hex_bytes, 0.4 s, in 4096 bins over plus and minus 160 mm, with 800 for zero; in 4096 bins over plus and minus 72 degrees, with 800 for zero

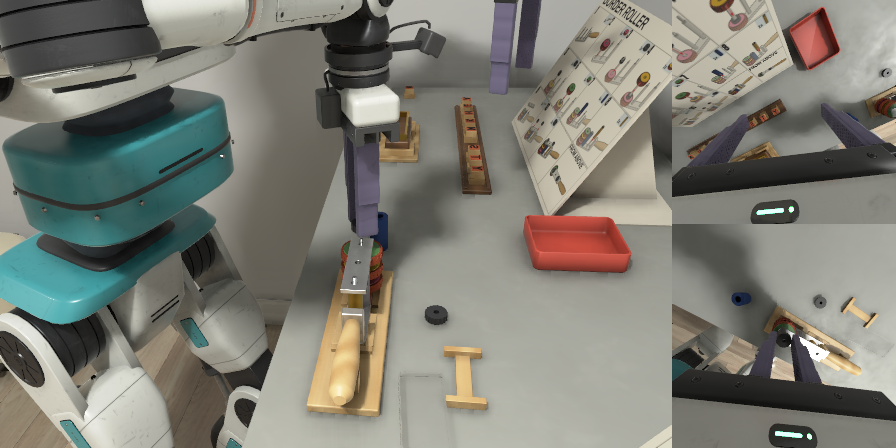R 17 342 604, 0 100 0, 24 0 -97, 26. L 244 241 838, 0 100 0, -49 0 -87, 128. Base. Camera 1272, -2 50 87, 100 4 0

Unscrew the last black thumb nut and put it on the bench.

AB88897F37FF7FBC4FD3E800800800800800800000800800800
